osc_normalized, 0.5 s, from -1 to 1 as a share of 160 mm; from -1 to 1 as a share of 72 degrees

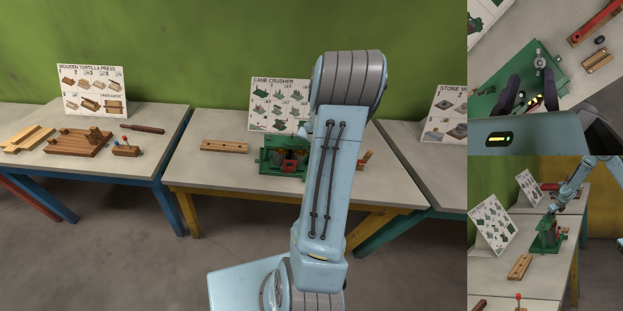R 523 -310 170, 43 -47 -77, -74 -67 0, 43. Base. Camera 19 166 695, 69 -16 -71, -22 -97 0

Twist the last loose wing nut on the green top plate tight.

[0.104, 0.082, 0.018, 0.085, 0.076, 0.000, -0.19, 0.000, 0.000, 0.000]
